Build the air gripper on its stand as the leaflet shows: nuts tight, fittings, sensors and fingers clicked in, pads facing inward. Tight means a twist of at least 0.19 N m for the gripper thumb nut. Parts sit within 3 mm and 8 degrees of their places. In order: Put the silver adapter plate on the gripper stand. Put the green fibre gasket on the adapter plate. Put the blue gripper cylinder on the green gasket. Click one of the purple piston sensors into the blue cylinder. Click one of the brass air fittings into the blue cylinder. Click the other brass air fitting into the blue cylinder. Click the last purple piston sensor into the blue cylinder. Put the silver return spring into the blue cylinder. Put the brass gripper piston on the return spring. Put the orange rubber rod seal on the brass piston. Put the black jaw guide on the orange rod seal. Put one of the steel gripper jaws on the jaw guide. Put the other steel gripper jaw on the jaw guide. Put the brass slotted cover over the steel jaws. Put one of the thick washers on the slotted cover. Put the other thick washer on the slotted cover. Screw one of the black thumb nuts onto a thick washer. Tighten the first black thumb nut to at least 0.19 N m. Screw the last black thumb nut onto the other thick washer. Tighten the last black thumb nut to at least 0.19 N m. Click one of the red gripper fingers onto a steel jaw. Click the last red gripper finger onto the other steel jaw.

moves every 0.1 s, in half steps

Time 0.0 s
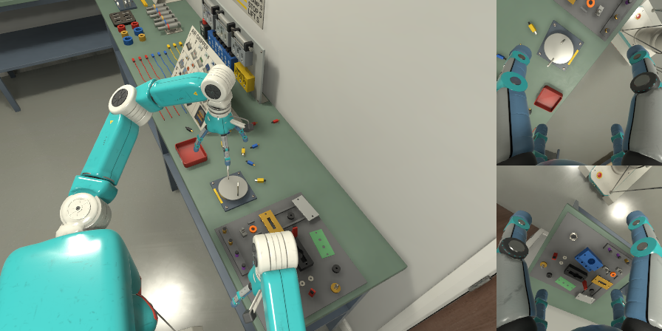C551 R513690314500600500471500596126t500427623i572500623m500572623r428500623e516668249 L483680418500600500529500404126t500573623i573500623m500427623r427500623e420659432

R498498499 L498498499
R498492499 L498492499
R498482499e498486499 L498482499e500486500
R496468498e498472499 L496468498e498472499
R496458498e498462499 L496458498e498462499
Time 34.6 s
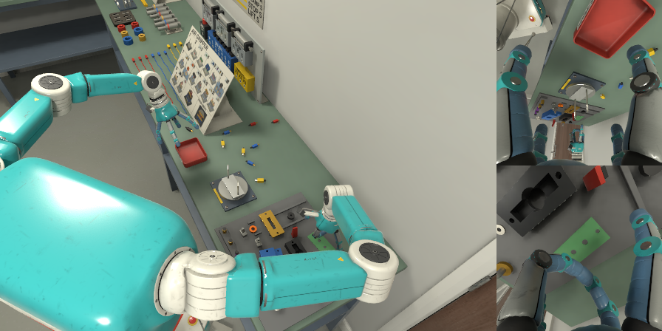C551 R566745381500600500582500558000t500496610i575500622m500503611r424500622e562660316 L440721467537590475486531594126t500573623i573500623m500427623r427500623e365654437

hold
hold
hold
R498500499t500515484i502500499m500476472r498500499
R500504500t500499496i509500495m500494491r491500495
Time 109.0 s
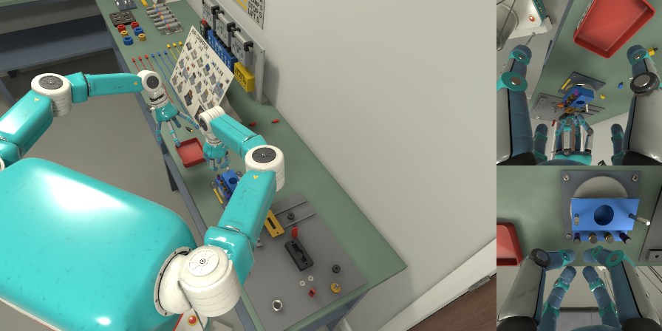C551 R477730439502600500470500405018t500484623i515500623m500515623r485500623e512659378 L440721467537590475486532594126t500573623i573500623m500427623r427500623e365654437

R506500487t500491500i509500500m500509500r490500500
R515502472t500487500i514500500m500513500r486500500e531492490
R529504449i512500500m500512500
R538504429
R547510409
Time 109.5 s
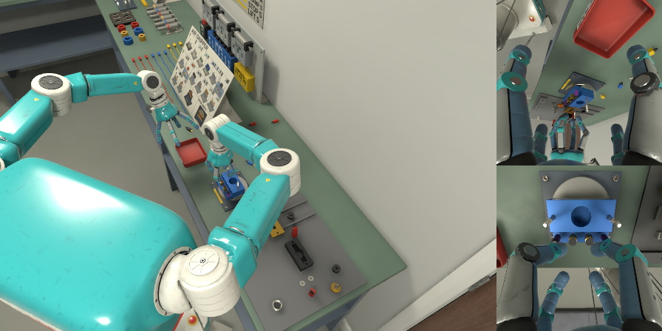C551 R482731429502600500470501405042t500472623i527500623m500527623r472500623e524658373 L440721467537590475486532594126t500573623i573500623m500427623r427500623e365654437

R551516396
R550516389
R546514387499500502500
R548514388e570490426
R550516387
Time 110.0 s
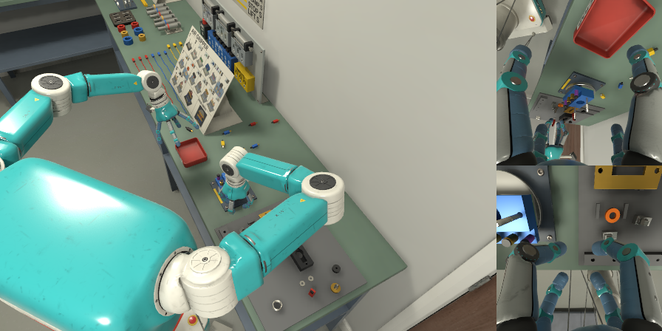C551 R496736400501600500470501405044t500472623i528500623m500529623r471500623e546656354 L440721467537590475486532594126t500573623i573500623m500427623r427500623e365654437

R552512388
R554508388
R552508388
R549512384
R549514386
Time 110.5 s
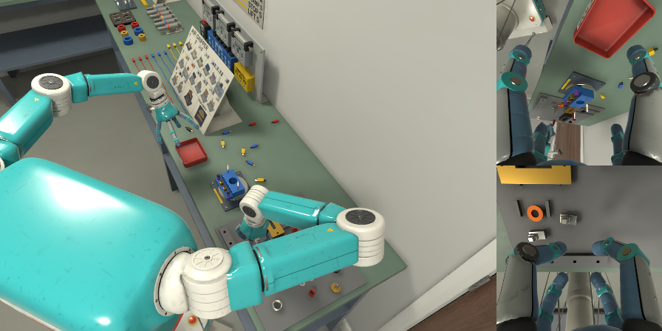C551 R510739369501600500470500405044t500472623i528500623m500529623r471500623e560653328 L440721467537590475486532594126t500573623i573500623m500427623r427500623e365654437

R550514387
R551516385499500502500
R551516385
R544514397
R532510414
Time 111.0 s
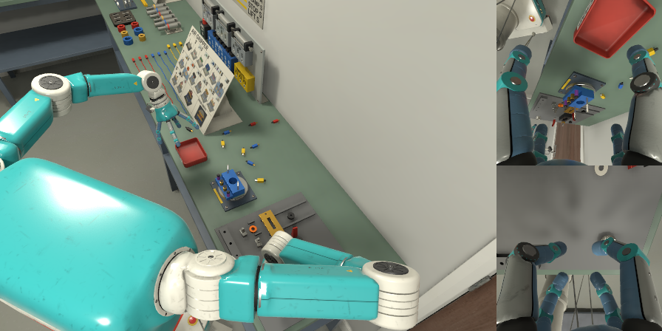C551 R523744339500600500470500405044t500472623i529500623m500529623r471500623e563646298 L440721467537590475486532594126t500573623i573500623m500427623r427500623e365654437

R522506440
R514502463
R508500482
hold
hold
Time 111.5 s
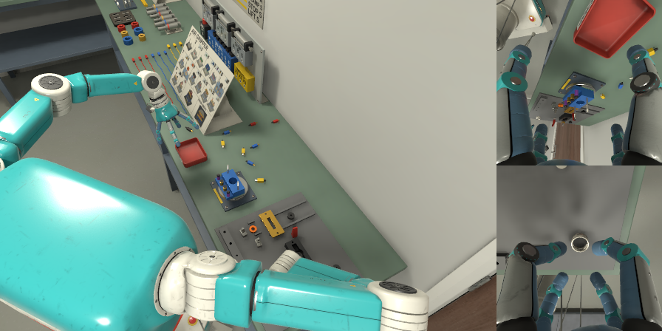C551 R527746329500600500470500405044t500472623i529500623m500529623r471500623e562642290 L440721467537590475486532594126t500573623i573500623m500427623r427500623e365654437

R500496500
hold
hold
R500506500
R501518503
R503534499
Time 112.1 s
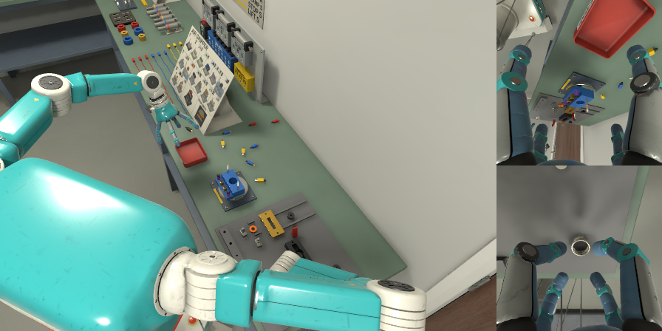C551 R527749330500600500470500405044t500472623i529500623m500529623r471500623e562644291 L440721467537590475486531594126t500573623i573500623m500427623r427500623e365654437

R503546497
R502544496
R501536498
R501522498
R499510497
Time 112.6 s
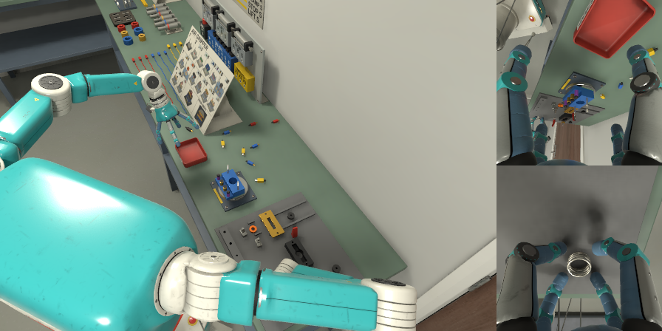C551 R528759330500600500470500405044t500472623i529500623m500529623r471500623e563652295 L440721467537590475486532594126t500573623i573500623m500427623r427500623e365654437

hold
hold
R500496500
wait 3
R500492500t500508500i492500500m500492500r507500500
R500488500t500511500i489500500m500489500r511500500
R500490500t500504500i497500500m500496500r504500500
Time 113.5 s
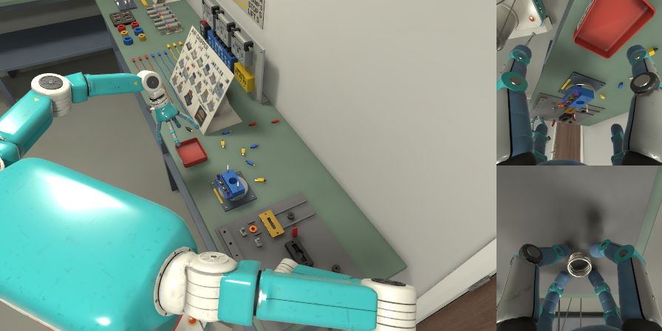C551 R528759330500600500470500405032t500478623i523500623m500523623r476500623e563652295 L440721467537590475486532594126t500573623i573500623m500427623r427500623e365654437

Rt500504498i492500497m500493497r507500498
Rt500502500i497500500m500497500r502500500
Rt500502500i497500500m500497500r502500500
R499496497t500504499i494500498m500493498r506500498
Rt500508496i488500494m500488494r512500494
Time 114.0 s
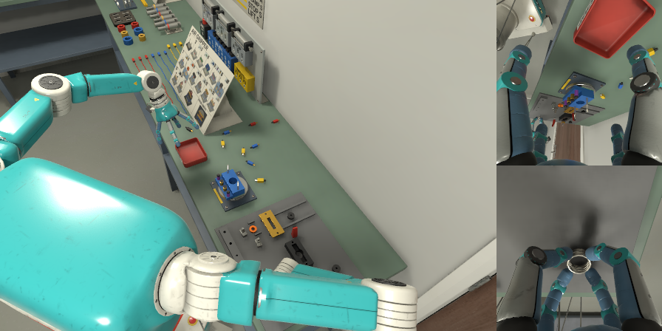C551 R528758330500600500470500405026t500481623i519500623m500519623r480500623e563651295 L440721467537590475486532594126t500573623i573500623m500427623r427500623e365654437

R499496497m500488494
R500488500r510500496
R499478502
R496464509
R491454520
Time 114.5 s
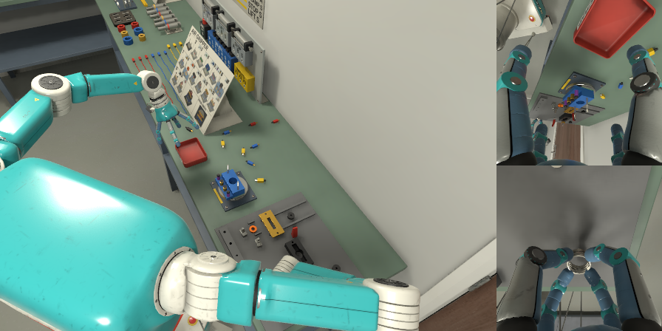C551 R527754331500600500470500405024t500481622i518500622m500518622r481500622e563649294 L440721467537590475486532594126t500573623i573500623m500427623r427500623e365654437

R486448542
R478448565e503490543
R470456587e504504570
R463464602e501512590
R461466612
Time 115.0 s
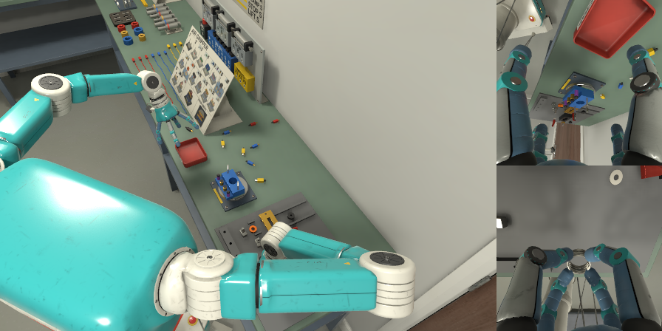C551 R521743350500600500470500405024t500481622i518500622m500518622r481500622e563648308 L440721467537590476486531594126t500573623i573500623m500427623r427500623e365654437

R460468614
R457470617
R455472620
R456470623
R459466622
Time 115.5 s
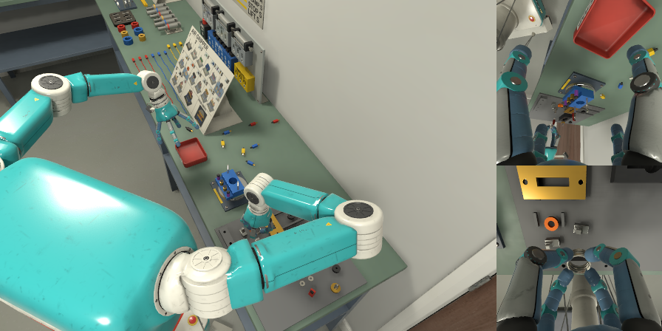C551 R510735383500600500470500405024t500481622i518500622m500518622r481500622e557651337 L440721467537590476486531594126t500573623i573500623m500427623r427500623e365654437

R459468617
R459472616
R458472608503500499500e441500579
R458470604e437498573
R461470603e433498567
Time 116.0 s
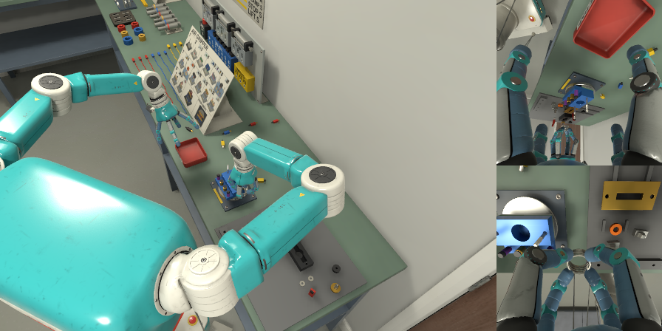C551 R499728414500600500470500405024t500481622i518500622m500518622r481500622e541652360 L440721467537590476486531594126t500573623i573500623m500427623r427500623e365654437

R464476600e428504562
R471496585e431514552
R480518565
R491540540
R497558516
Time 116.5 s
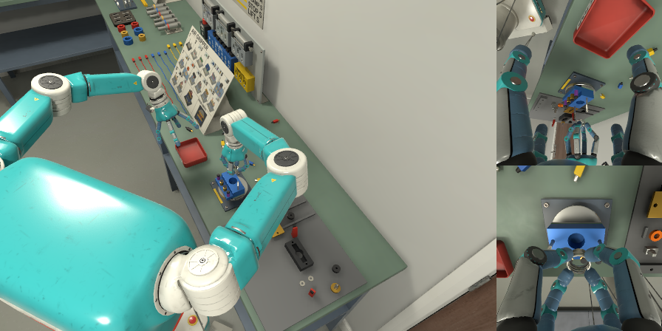C551 R492730435500600500470500405024t500481622i518500622m500518622r481500622e524656373 L440721467537590475486531594126t500573623i573500623m500427623r427500623e365654437

R499556502
R497544497
R499526497
R499512497
R499504497
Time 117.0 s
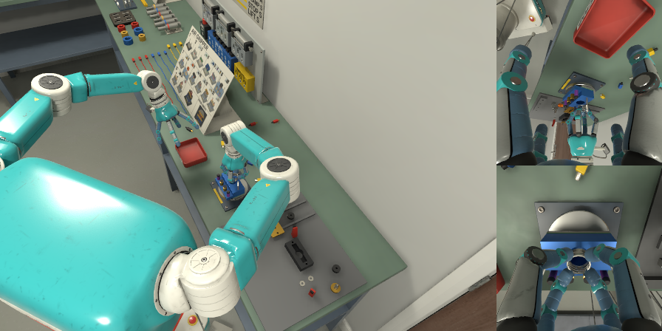C551 R492741436500600500470500405024t500481622i518500622m500518622r481500622e521663373 L440721467537590475486532594126t500573623i573500623m500427623r427500623e365654437

Ri490499496m499490496r510499496
hold
hold
R495502498
R491506496
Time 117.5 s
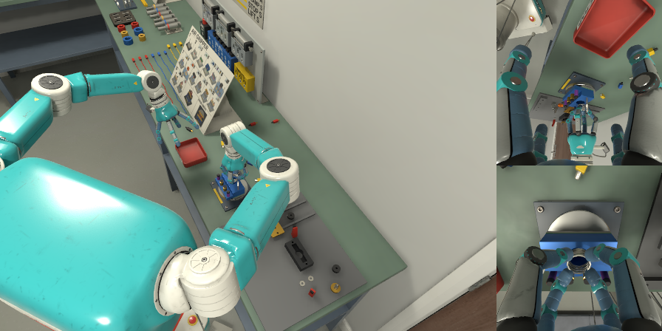C551 R492741436500600501470501405024t500481622i518500622m500518622r481500622e521664373 L440721467537590475486532594126t500573623i573500623m500427623r427500623e365654437

R492508494
R497508497
R499510497
R502510496
R502506496
